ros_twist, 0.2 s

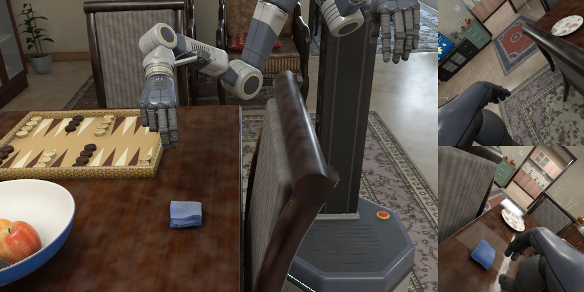R 481 -503 887, 25 3 -97, 96 11 25, 30, tips 15 24 124, 24 69 125, 6 69 126, -10 40 66, -22 39 60. L 424 -61 1057, 0 0 -100, -100 0 0, 96, tips 15 12 123, 21 -106 124, 4 -106 125, -13 -107 122, -28 -104 102. Camera 1323 -343 1316, -88 -6 -47, -4 100 -5

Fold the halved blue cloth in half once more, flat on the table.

finished: true
